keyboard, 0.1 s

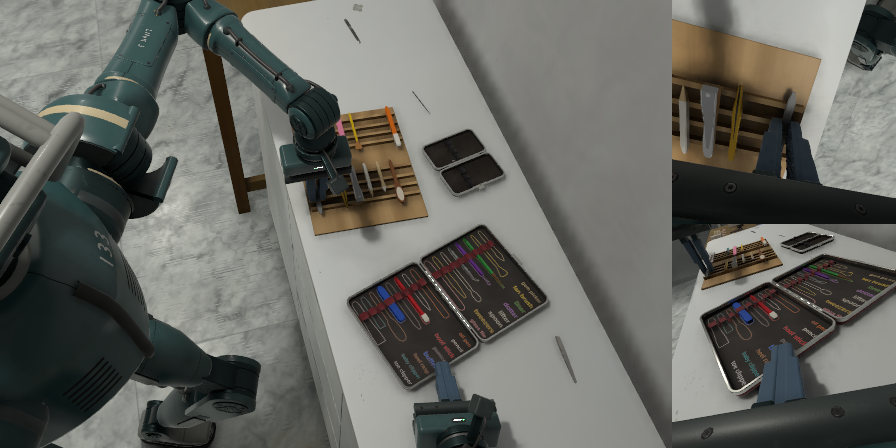R 167 929 321, -4 39 92, 100 -1 5, 0. L -26 930 646, 0 100 1, -98 0 -21, 7. Base. Camera 1747, 1 85 53, 100 -1 0

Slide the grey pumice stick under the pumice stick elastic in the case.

L> r3 x7
